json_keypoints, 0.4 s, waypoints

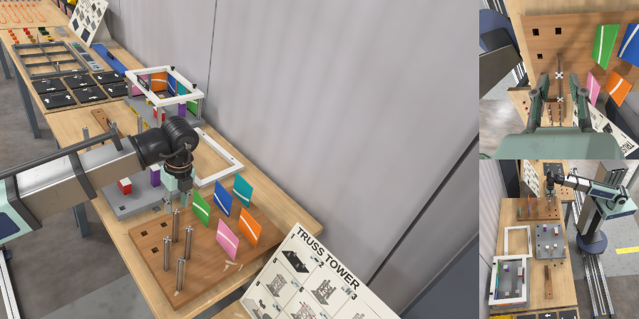R -130 -595 157, 0 0 -100, -20 -98 0, 36. Base. Camera -575 -185 805, 44 -66 -61, -75 -64 15
{"arm": {"points": [-130.6, -594.7, 277.4, -124.7, -567.2, 157.4, -135.9, -622.6, 157.5]}, "base": [0.0, 0.0, 0.000]}

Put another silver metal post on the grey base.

{"arm": {"points": [-129.8, -595.4, 223.8, -124.3, -567.8, 103.8, -135.0, -623.2, 103.8]}, "base": [-0.1, 0.0, 0.000]}
